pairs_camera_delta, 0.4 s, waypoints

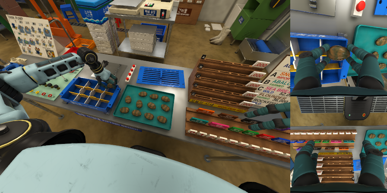R 359 80 256, 0 54 84, -97 -21 14, 112, tips 19 -66 131, 19 66 131, -19 66 131, -19 -66 131. L -221 -75 627, 19 50 85, 97 3 -24, 40, tips 19 27 131, 19 -28 131, -19 -28 131, -19 28 131. Base. Camera 572, 0 -54 -84

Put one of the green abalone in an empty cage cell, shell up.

R: position x=+0 y=+0 z=+0 rotation rx=+0.0 ry=+0.1 rz=-0.1 thumb thumb_x=+0 thumb_y=+0 thumb_z=+0 index index_x=+0 index_y=+0 index_z=+0 ring ring_x=+0 ring_y=+0 ring_z=+0 | L: position x=-13 y=+12 z=+20 rotation rx=-0.1 ry=+0.5 rz=-0.2 grip=-15 thumb thumb_x=+0 thumb_y=-2 thumb_z=+0 index index_x=+0 index_y=+2 index_z=+0 middle middle_x=+0 middle_y=+2 middle_z=+0 ring ring_x=+0 ring_y=-2 ring_z=+0 | base forward=+0 left=+0 turn_left=+0.0
